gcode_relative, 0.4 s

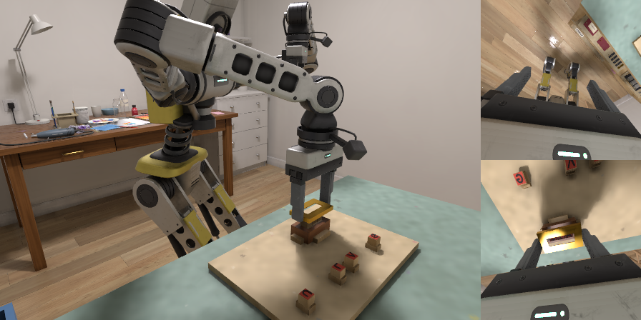R 441 -366 71, 0 0 -100, -49 -87 0, 76. L 337 57 258, 0 0 -100, 0 -100 0, 110. Base. Camera 481 -883 329, -32 90 -31, 94 33 -1

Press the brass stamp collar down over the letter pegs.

T1 G91 G1 X0.6 Y0.1 Z-9.5 A0.1 B0.0 C0.5 S64.9
